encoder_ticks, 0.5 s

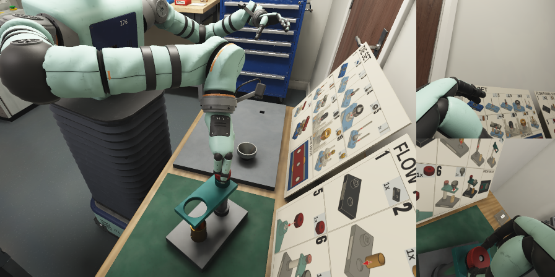R joints 95 54 -79 83 108 -126 158, 612 -261 147, 0 0 -100, 40 -92 0, 15, tips 12 19 104, 14 58 106, 6 36 54. L joints 17 57 15 109 119 -48 30, 520 300 251, 25 -89 -39, -90 -7 -42, 81, tips 13 10 103, 18 -89 104, 3 -89 105. Torso joints 207. Camera 741 -554 492, -37 68 -63, 88 47 -1
3131,2661,1154,2994,3276,609,3851,15,12,19,104,14,58,106,6,36,54,2242,2699,2220,3290,3404,1496,2391,81,13,10,103,18,-89,104,3,-89,105,207

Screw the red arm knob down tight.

3134,2661,1153,2993,3279,607,3850,20,12,17,105,14,62,106,6,36,54,2242,2698,2220,3289,3404,1496,2391,81,13,10,103,18,-89,104,3,-89,105,207
